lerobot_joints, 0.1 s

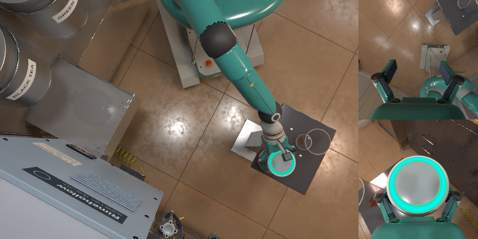R joints -14 58 79 -102 21 94, 747 -51 80, 76 6 -64, 8 -100 0, 90. L joints 2 28 65 -20 87 -1, 535 318 261, 0 0 -100, 0 -100 0, 96. Torso joints 472. Camera 586 -348 1228, -7 1 -100, 29 96 -1
{"right_j1.pos": -14.3, "right_j2.pos": 57.7, "right_j3.pos": 78.6, "right_j4.pos": -102.1, "right_j5.pos": 20.9, "right_j6.pos": 94.3, "right_grip.pos": 94, "left_j1.pos": 2.3, "left_j2.pos": 27.7, "left_j3.pos": 65.1, "left_j4.pos": -20.1, "left_j5.pos": 86.6, "left_j6.pos": -1.2, "left_grip.pos": 100, "t1.pos": 472.3}

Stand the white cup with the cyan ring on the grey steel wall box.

{"right_j1.pos": -14.4, "right_j2.pos": 54.9, "right_j3.pos": 81.9, "right_j4.pos": -103.5, "right_j5.pos": 22.3, "right_j6.pos": 96.6, "right_grip.pos": 83, "left_j1.pos": 2.3, "left_j2.pos": 27.8, "left_j3.pos": 65.0, "left_j4.pos": -20.1, "left_j5.pos": 86.6, "left_j6.pos": -1.2, "left_grip.pos": 100, "t1.pos": 472.5}
